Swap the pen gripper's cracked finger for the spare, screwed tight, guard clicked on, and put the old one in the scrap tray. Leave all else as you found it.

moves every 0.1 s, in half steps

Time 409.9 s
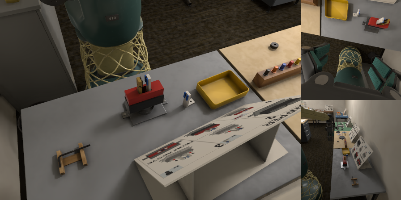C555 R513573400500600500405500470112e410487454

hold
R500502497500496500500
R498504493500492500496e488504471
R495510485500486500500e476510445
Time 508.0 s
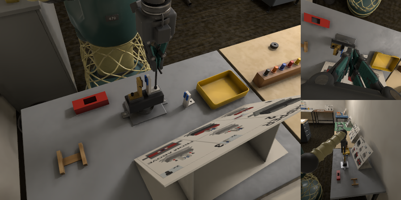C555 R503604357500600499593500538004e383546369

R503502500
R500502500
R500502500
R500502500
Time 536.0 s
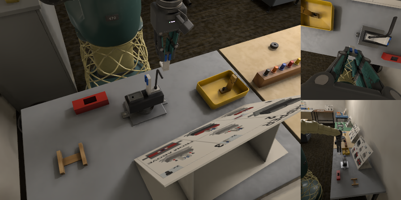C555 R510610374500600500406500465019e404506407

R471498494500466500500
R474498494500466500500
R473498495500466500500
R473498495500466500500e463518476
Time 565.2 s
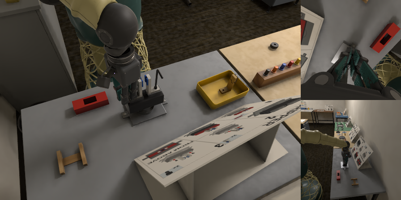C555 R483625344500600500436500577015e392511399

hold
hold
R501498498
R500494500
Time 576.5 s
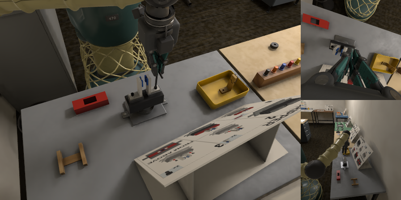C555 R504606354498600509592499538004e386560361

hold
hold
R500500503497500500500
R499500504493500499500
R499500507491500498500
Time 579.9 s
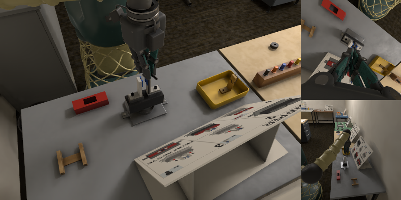C555 R496600345502600500577499564004e378561362

R469496487499482502500
R471498488500482500500
R474500491500484500500
R475502495500484500500
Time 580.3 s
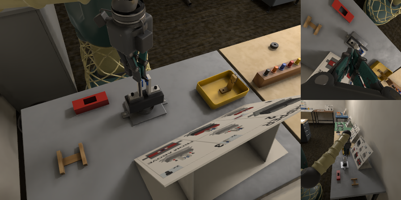C555 R490599343502600500568499573004e372563362

R479502503502486501500
R482502509502488501500
R486504514500488500500
R487506518500490500500
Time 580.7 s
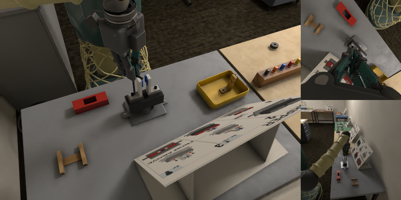C555 R486600345502600500560499580004e368564362

R490506518500492500500e488510498
R493506515500494500500
R494508510500496500500
R496508507500496500500
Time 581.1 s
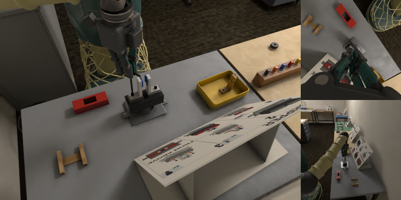C555 R484602347502600500557499582004e366565362

R499506504
R502504501
R502502501
R502502501
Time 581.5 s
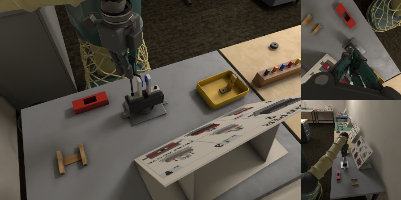C555 R484603348502600500556499583004e366566362

R500502500
hold
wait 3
R500500503
hold
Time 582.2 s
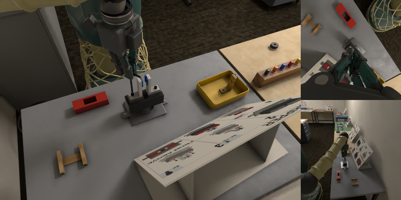C555 R484603348502600500556499583004e365566362

hold
R499500502
R500502500
R502502501
R502502501
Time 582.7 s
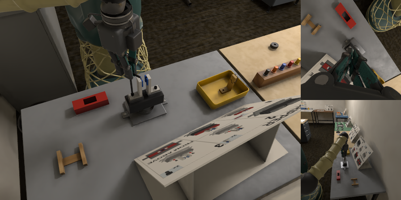C555 R484604348502600500556499583004e365566362

R500502500
R500502500
R500502500
R502502501
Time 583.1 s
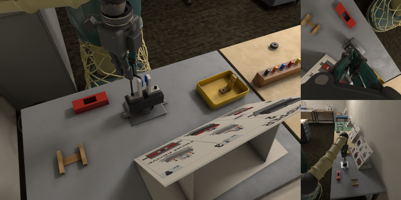C555 R484604348502600500556499583004e365566362

R500502500
R500502500
hold
R502502501
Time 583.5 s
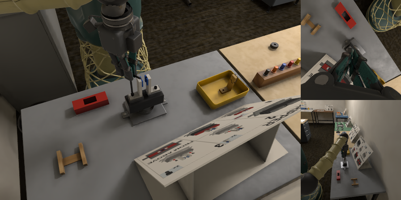C555 R484605348502600500556499583004e365566362

hold
hold
hold
R500498500501506498500
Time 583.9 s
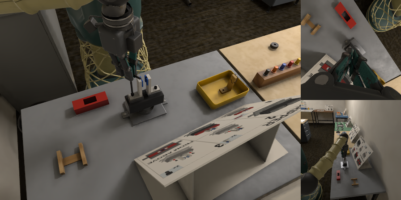C555 R484605348501600500557499582004e365566362

R502498501501512498500
R502500501500518500500
R503500503500524500500e502496501
R503500503500530500500
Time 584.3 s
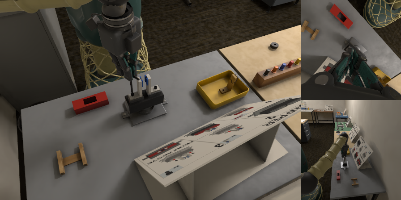C555 R484605348502600500569499572004e365565362

R504500501500534500500
R504500501500538500500e503490503
R505500504500538500500
R503500503498538499500
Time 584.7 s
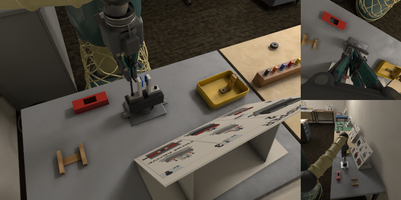C555 R485605349501600500585499553004e366563363

R503500503498538499500
R504500501500538500500e505490504
R506500502499538502500
R506500502499538502500
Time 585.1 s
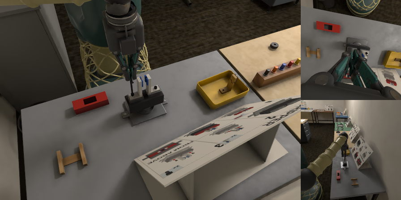C555 R486605349501600499597499524004e366560364

R504500501500538500500e503488505
R504500501501538498500
R503500500500538500500
R504500501498538499500e505488504
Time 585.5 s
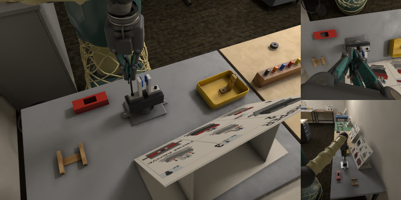C555 R487605349501600499600499495004e367557366

R506500500498538499500
R504500498500538500500
R504500498500538500500e508488506
R506500500499538502500
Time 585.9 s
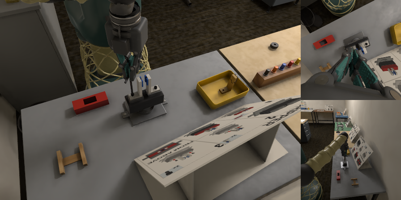C555 R488605349501600499594499467004e368554367

R506500500499538502500
R504500498498538499500e506488505
R504500498498538499500
R503500497500538500500
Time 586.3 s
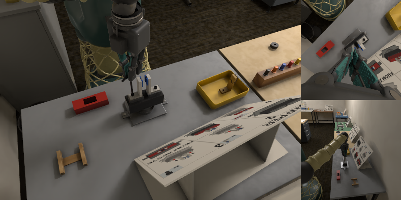C555 R488605349500600499583499444004e370551368

R504500498500538500500
R504500498500538500500e506488505
R503500497498538499500
R503500497500538500500
